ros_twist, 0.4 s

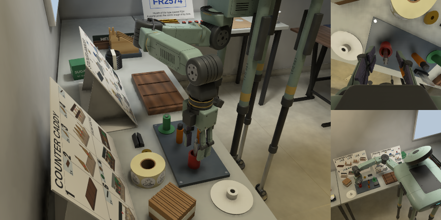R 488 504 85, 0 0 -100, 38 -93 0, 54. Base. Camera 747 1069 612, -23 -80 -55, -96 27 2

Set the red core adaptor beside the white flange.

twist: {linear: {x: 0.000, y: 0.002, z: -0.059}, angular: {x: 0.01, y: 0.01, z: 0.00}}
gripper: {position: 0.026}
cmd_vel: {linear: {x: 0.000, y: 0.000}, angular: {z: 0.000}}
